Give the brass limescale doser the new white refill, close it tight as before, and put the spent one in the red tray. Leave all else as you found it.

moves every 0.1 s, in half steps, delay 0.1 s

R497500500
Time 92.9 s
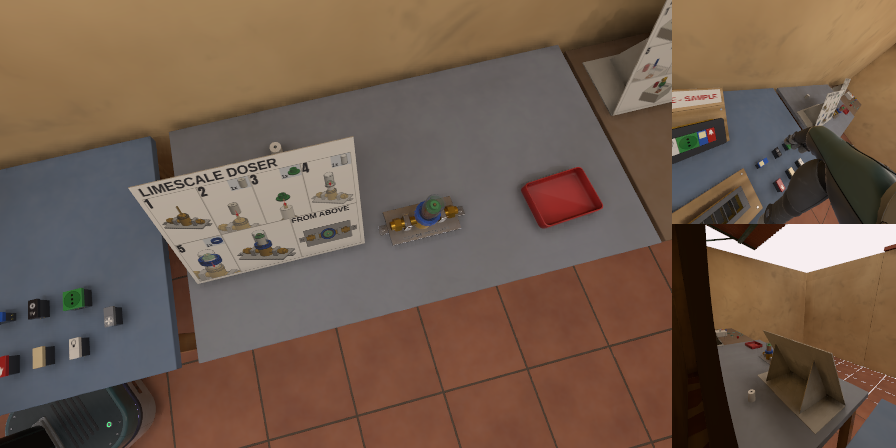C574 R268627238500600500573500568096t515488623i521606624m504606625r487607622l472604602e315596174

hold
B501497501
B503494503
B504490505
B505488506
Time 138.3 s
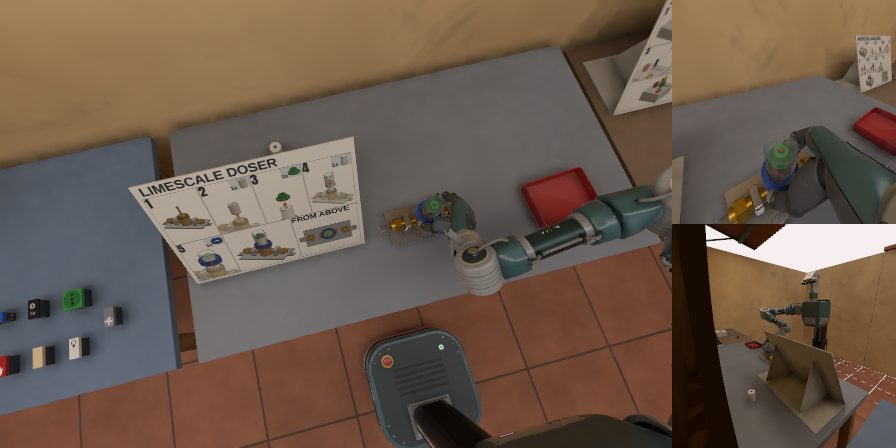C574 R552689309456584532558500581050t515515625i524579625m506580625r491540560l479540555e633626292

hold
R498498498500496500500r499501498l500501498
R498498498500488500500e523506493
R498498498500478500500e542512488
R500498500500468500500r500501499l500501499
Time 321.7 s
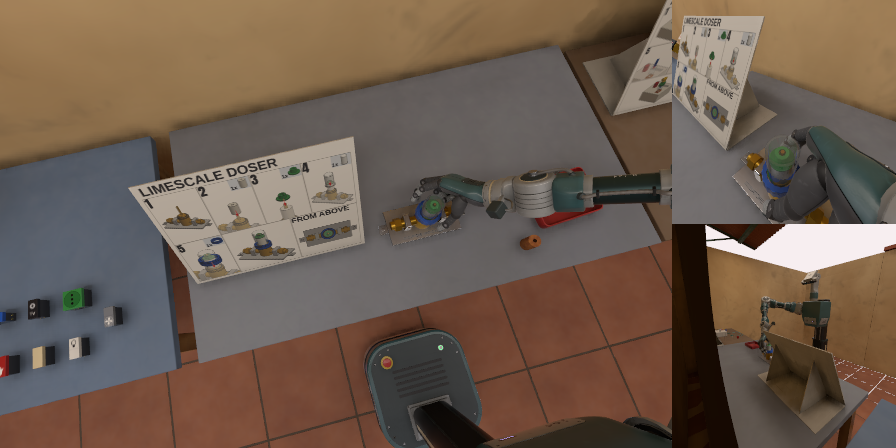C574 R551689310456584467440500580073t515503625i524591626m506591625r490540566l478539559e650600286

R496498499500462500500e458478510
R499502496500462498500e464496511
R496500499500462498500e466502511
R496500499500462498500
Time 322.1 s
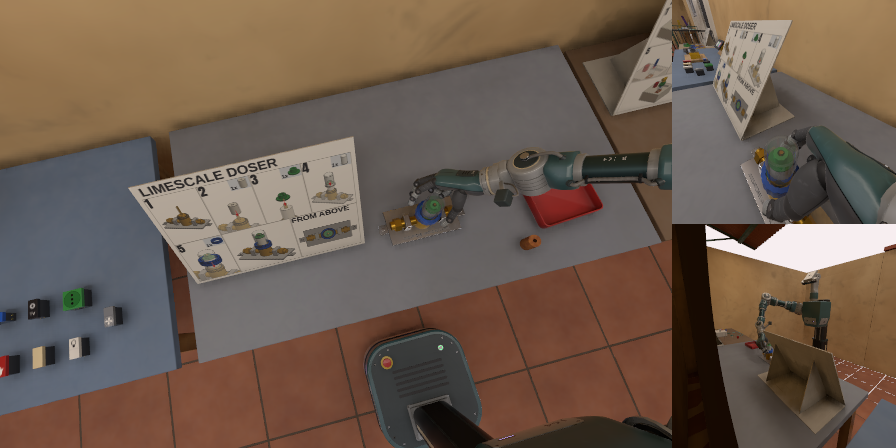C574 R551688310466584457421499561073t515503625i524591626m506591625r490540566l478539559e640593288

R496500499500462500500e470514511
R496500499500462500500e476524512
R496498499500462500500e478530513
R494498497500462500500e476532512
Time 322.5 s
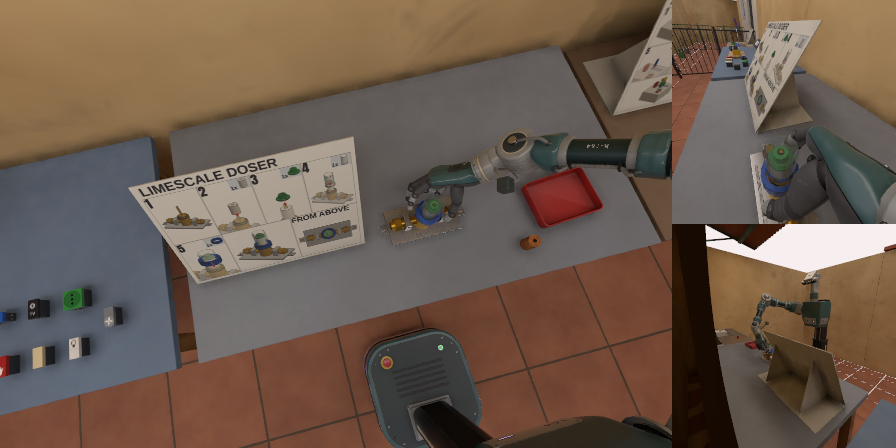C574 R551688311482584449406500533073t515503625i524591626m506591625r490540566l478539559e633597291

R494500497500462500500e474536512
R494500497500462500500e470536511
R494498497500462500500e470536510
R494498497500462500500e470542510
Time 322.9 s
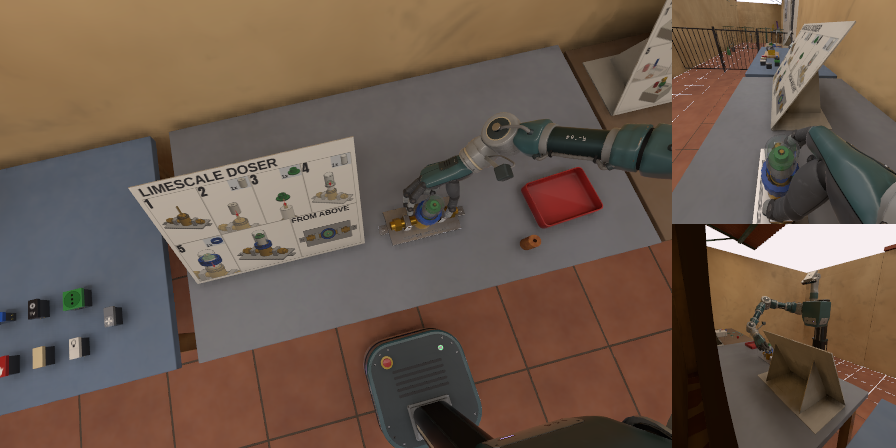C574 R551689310495584446400500509073t515503625i524591626m506591625r490540566l478539559e629602293

R494498497500462500500
R494500497500462500500e460544508
R492498497500462500500
R495500495500462500500e455542505
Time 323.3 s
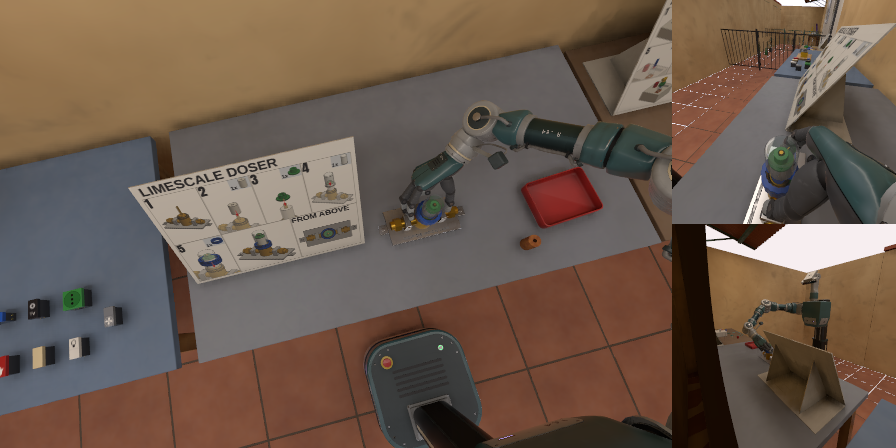C574 R551688310510584446402500481073t515503625i524591626m506591625r490540566l478539559e622609294

R495498495500462500500
R497500495500462500500
R495498495500462500500e444526495
R495500495500462498500
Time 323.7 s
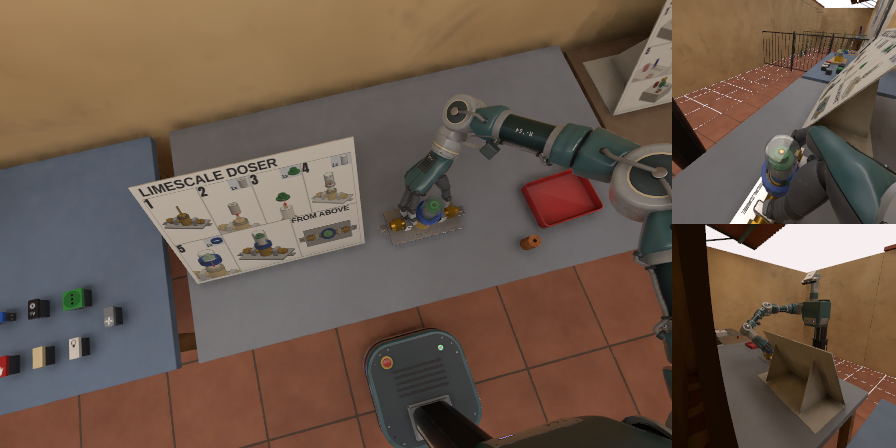C574 R551688310524584451411499455073t515503625i524591626m506591625r490540566l478539559e612615295

R495500495500464498500e447534492
R495500495500470500500
R497498495500478500500
hold
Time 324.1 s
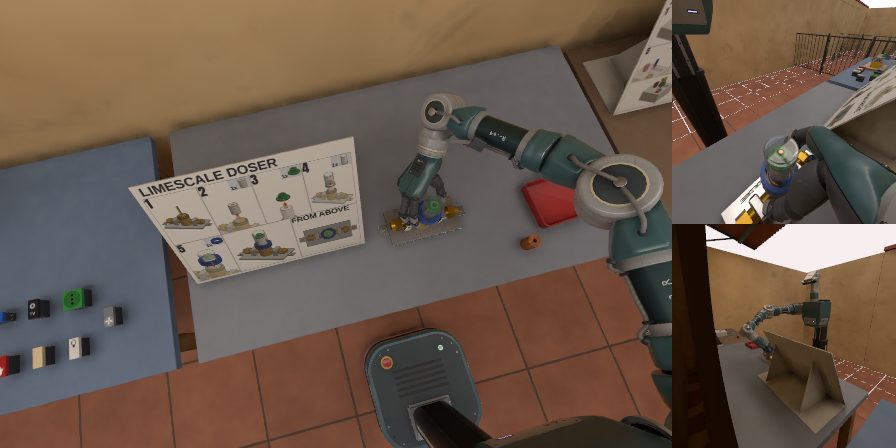C574 R550689310535584458424499435073t515503625i524591626m506591625r490540566l478539559e602621294

hold
hold
hold
Rt500502500i500497500m500497500
R501500496t500503500i500499500m500498500
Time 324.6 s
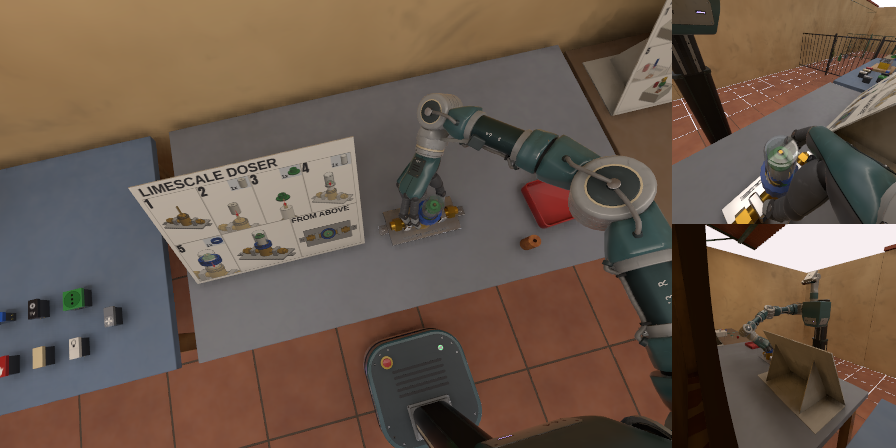C574 R550688310536584459426500433073t515503625i524591626m506591625r490540566l478539559e600621293

Rt500514500i500494500m500493499r500500498l501500499
Rt500501500i500500499m500499500r501500500l501500500
Rt500509500i500494500m500494500r500500499l501500499
Rt500496499i500501500m500501500r500500501l500500501
